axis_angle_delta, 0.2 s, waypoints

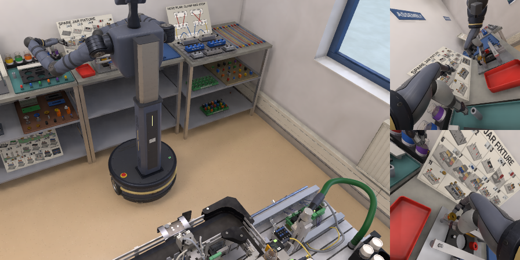R 527 115 96, 0 0 -100, 100 -4 0, 11, tips 15 29 124, 16 64 126, 7 45 63, -10 43 56, -22 42 51. L 581 328 143, 15 -48 -86, -25 83 -50, 96, tips 15 12 123, 21 -106 124, 4 -106 125, -13 -107 122, -28 -104 102. Base. Camera -1597 701 1247, 61 -45 -65, -53 -84 8

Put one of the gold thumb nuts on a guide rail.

right position: 0.0 0.0 -0.1; gripper: 0.0; thumb: 0.1 0.9 -0.3; index: 0.1 -0.9 -0.3; middle: 0.0 0.0 0.0; ring: 0.0 -0.1 0.0; little: 0.1 -0.1 0.1
base: 0.0 0.0 0.0
